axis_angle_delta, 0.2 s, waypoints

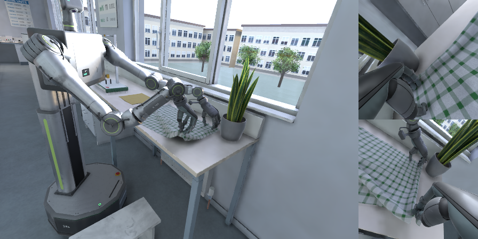R 719 -188 958, -17 -12 -98, 80 56 -21, 0, tips 12 54 146, 26 57 149, 5 68 149, -15 57 145, -33 60 130. L 902 92 870, 13 12 -98, -76 64 -3, 48, tips 18 -23 148, 25 -89 149, 5 -89 149, -15 -89 144, -33 -92 130. Camera 738 -1000 1380, -4 91 -41, 99 8 9

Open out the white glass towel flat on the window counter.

right position: 0.0 0.0 0.0; thumb: 1.0 3.5 -1.9; index: -0.4 -2.2 -1.1; middle: 0.1 -1.2 -0.5; little: 0.0 0.0 0.0
left position: 0.0 0.0 -0.2; gripper: 4.8; thumb: 0.0 0.0 0.0; index: 0.0 0.0 0.0; middle: 0.0 0.0 0.0; ring: 0.0 0.0 0.0; little: 0.0 0.1 0.0
